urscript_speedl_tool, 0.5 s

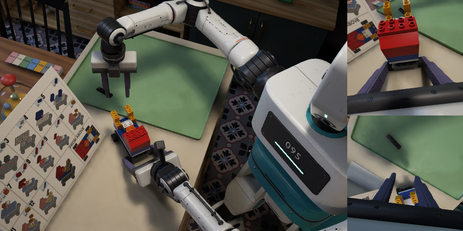R -126 989 798, 0 100 0, 100 0 6, 52. L -48 1091 627, -39 64 66, 86 0 51, 89. Base. Camera 1110, 4 81 59, 100 -5 0

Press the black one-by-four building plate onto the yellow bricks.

speedl(in_tool([0.095, -0.062, 0.066, 0.00, 0.00, 0.66]), a=5) # right
rq_move(152) # right
speedl(in_tool([0.000, 0.000, 0.000, 0.00, 0.00, 0.00]), a=5) # left
rq_move(96) # left
set_base([0.000, 0.000, 0.000])
